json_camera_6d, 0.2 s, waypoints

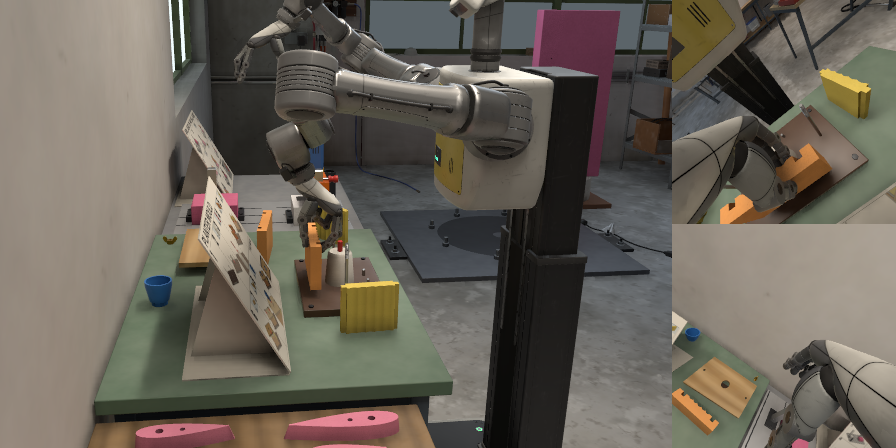R -185 -376 1788, -1 95 31, -99 3 -12, 104, tips 9 -10 133, 25 112 135, 7 113 135, -11 113 131. L -46 43 1544, -23 93 30, -97 -19 -16, 19, tips 15 -31 133, 26 -67 135, 6 -67 135, -11 -46 60. Base. Camera 1448, 1 -95 -31
{"right": {"position": [-0.185, -0.376, 1.788], "rotation": [0.125, 0.310, -0.942, -0.992, 0.029, -0.122], "gripper": 0.104, "thumb": [0.009, -0.010, 0.133], "index": [0.025, 0.112, 0.135], "middle": [0.007, 0.113, 0.135], "ring": [-0.011, 0.113, 0.131]}, "left": {"position": [-0.046, 0.043, 1.544], "rotation": [0.094, 0.330, -0.939, -0.969, -0.188, -0.163], "gripper": 0.019, "thumb": [0.015, -0.031, 0.133], "index": [0.026, -0.067, 0.135], "middle": [0.006, -0.067, 0.135], "ring": [-0.011, -0.046, 0.060]}, "base": [0.000, 0.000, 0.000]}

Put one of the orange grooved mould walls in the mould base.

{"right": {"position": [-0.185, -0.376, 1.788], "rotation": [0.125, 0.310, -0.943, -0.992, 0.029, -0.123], "gripper": 0.104, "thumb": [0.009, -0.010, 0.133], "index": [0.025, 0.112, 0.135], "middle": [0.007, 0.113, 0.135], "ring": [-0.011, 0.113, 0.131]}, "left": {"position": [-0.045, 0.049, 1.546], "rotation": [0.095, 0.325, -0.941, -0.969, -0.185, -0.162], "gripper": 0.004, "thumb": [0.011, -0.060, 0.123], "index": [0.024, -0.053, 0.130], "middle": [0.005, -0.051, 0.126], "ring": [-0.011, -0.046, 0.060]}, "base": [0.000, 0.000, 0.000]}
